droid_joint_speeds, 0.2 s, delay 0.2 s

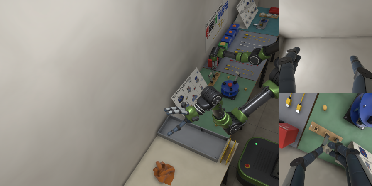R joints 4 35 50 -34 -63 -119, 700 -322 981, -2 0 -100, -56 83 2, 11, tips 0 -14 145, 12 15 147, -12 14 146. L joints 58 57 107 -4 -107 -7, 451 813 1666, 55 83 12, -4 17 -98, 126, tips 0 75 145, 12 -74 147, -12 -74 146. Torso joints 817. Base. Camera 43 1325 2592, 50 -47 -72, -81 -56 -20

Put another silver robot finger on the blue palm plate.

[-0.03, 0.10, -0.13, -0.11, -0.56, 0.97, 1.00, 0.000, 0.000, 0.000, 0.000, 0.000, 0.000, 0.000, 0.000, 0.000, 0.00, 0.00, 0.00, 0.00, 0.00, 0.00, 0.00, 0.000, 0.000, 0.000, 0.000, 0.000, 0.000, 0.000, 0.000, 0.000, 0.000, 0.000, 0.000, 0.00]
